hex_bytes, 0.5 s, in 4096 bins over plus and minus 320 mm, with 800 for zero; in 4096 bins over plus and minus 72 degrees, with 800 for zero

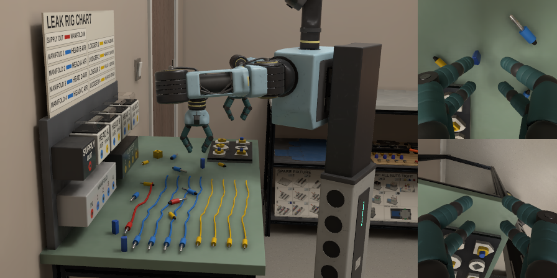R 125 448 2087, 0 100 0, 98 0 17, 34, tips 19 -25 131, 19 25 131, -19 25 131, -19 -25 131. L -33 470 1676, 1 100 0, -100 1 -1, 31, tips 19 23 131, 19 -24 131, -19 -23 131, -19 23 131. Base. Camera 542, 0 25 97, 100 -2 0

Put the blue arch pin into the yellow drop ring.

7FC7FE7FE800800800B1D800800800800800800800800800800800800B8097880180A7FB7BEB9B800800800800800800800800800800800800800800800
